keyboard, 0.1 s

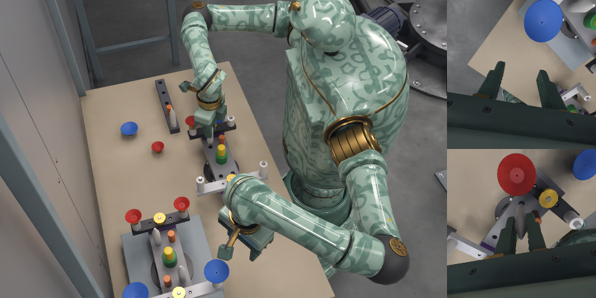R -32 1082 866, 0 100 0, 37 0 93, 16. L 50 960 446, 0 100 1, -73 -1 68, 50. Base. Camera 1223, 1 80 59, 100 -1 0

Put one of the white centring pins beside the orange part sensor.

R> f4 x16 L> d1
